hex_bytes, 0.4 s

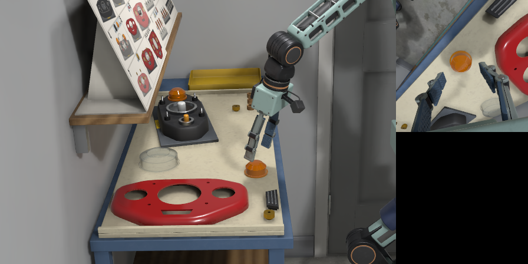R 119 719 1542, -22 96 15, -55 0 -83, 78. Base. Camera 809, -2 40 92, 100 5 0

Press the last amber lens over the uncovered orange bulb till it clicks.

8088018198008008006F5800800800
